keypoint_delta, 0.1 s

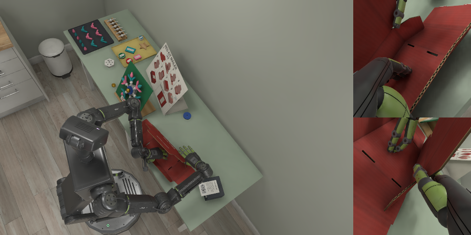R 241 1549 505, 12 97 21, -68 -7 73, 29, tips 52 105 74, 27 143 96, 4 154 102, -18 145 97, -40 123 85. L 31 1576 519, 6 100 1, -96 6 -28, 96, tips 17 9 122, 21 -105 125, 4 -107 125, -12 -107 122, -28 -103 103. Base. Camera 2444, 9 88 47, 100 -10 0

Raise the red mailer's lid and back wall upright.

R492504493498499505501501495t498501500i522498498m500500500r500500500l500500500 L506514502488493498479508497t502500500i500498500m499499502r500501500l500499499 B500500500
